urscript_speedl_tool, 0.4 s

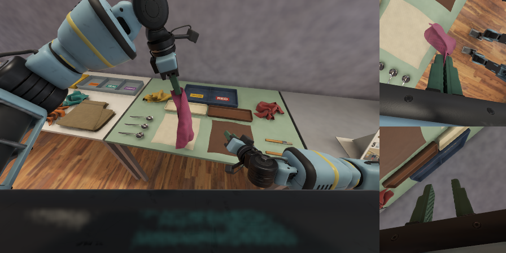R 175 436 333, -15 40 91, -88 -47 6, 28. L -41 239 373, 21 98 3, 13 0 -99, 2. Base. Head 0 49. Camera 1437, 0 75 66, 100 0 0

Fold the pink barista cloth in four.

speedl(in_tool([0.035, 0.056, -0.002, -0.41, -0.11, -0.46]), a=5) # right
rq_move(181) # right
speedl(in_tool([0.001, -0.003, -0.001, -0.04, 0.00, 0.17]), a=5) # left
rq_move(245) # left
set_base([0.000, 0.000, 0.000])
set_head([0.00, 0.00])
